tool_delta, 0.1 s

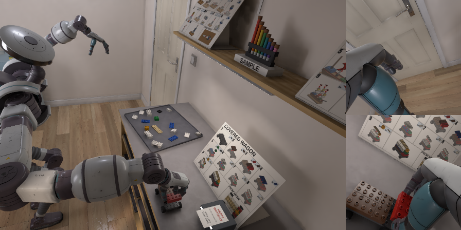R 92 770 571, 0 100 0, 94 0 34, 36, tips 21 20 153, 22 97 154, 9 56 78. L -549 537 1705, 0 100 0, -78 0 -62, 119, tips 21 14 152, 30 -130 154, 6 -130 154. Camera 866, 6 53 84, 99 -11 0

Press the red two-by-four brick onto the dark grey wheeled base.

R495498519500499501485t502529494i504471494m500500500 L500500500
